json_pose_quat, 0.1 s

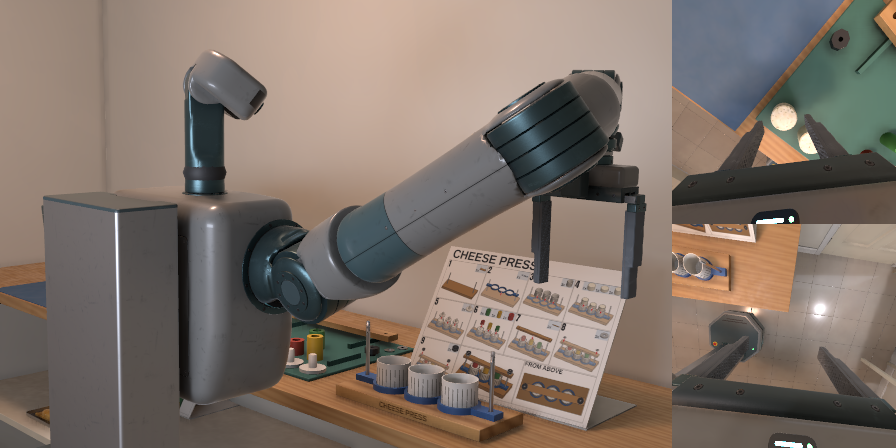R 352 -481 331, 0 0 -100, 0 -100 0, 128. L 509 606 79, 0 -1 -100, 77 -64 0, 76. Base. Camera -814 -1181 592, 69 71 -14, 72 -70 1
{"right": {"position": [0.352, -0.481, 0.331], "rotation": [0.000, -1.000, 0.000, 0.001], "gripper": 0.128}, "left": {"position": [0.509, 0.606, 0.079], "rotation": [0.002, 0.905, 0.426, -0.002], "gripper": 0.076}, "base": [0.000, 0.000, 0.000]}

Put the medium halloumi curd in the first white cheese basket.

{"right": {"rotation": [0.000, -1.000, 0.000, 0.000]}, "left": {"position": [0.509, 0.606, 0.076]}}
